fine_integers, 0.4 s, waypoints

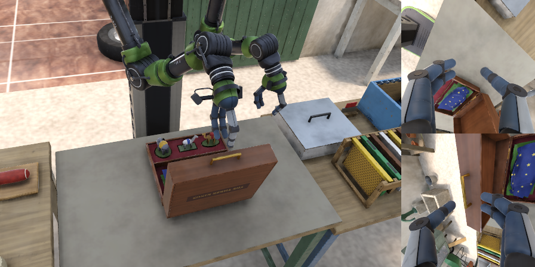R 648 14 365, 42 -1 -91, -91 0 -42, 45, tips 0 -31 146, 12 31 147, -12 30 147. L 389 315 189, 5 0 -100, 87 50 4, 44, tips 0 31 145, 12 -30 146, -12 -30 146. Base. Camera 1184 -293 985, -65 28 -71, 32 94 9
64775,1418,36471,-19829,19916,-4392,4474,0,-3146,14556,1151,3067,14657,-1152,3008,14669,38927,31479,18892,15526,26771,349,4419,0,3114,14530,1152,-3005,14646,-1152,-3024,14640,0,0,0

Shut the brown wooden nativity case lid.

65218,1480,36271,-19997,20105,-4016,3573,0,-2446,14356,1151,2568,14557,-1152,2509,14569,38945,31502,18964,15522,26786,359,4443,0,3053,14530,1152,-2895,14643,-1151,-2916,14637,19,-1,2
